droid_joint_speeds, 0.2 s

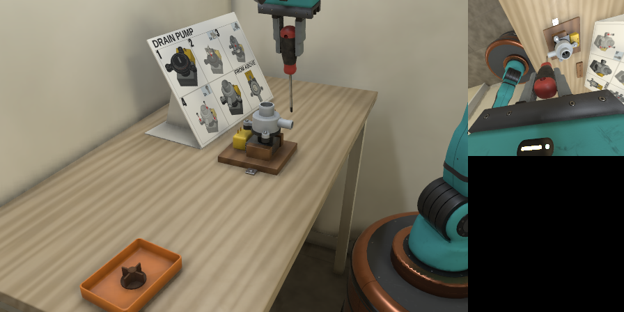R joints -21 -8 95 -8 101 133, 517 142 294, -6 -17 -98, 92 -38 1, 32. Camera 508 1040 526, 12 -87 -48, -99 -13 0

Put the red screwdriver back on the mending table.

[-0.37, 0.33, -0.09, -0.20, 0.12, 0.33, 0.80]
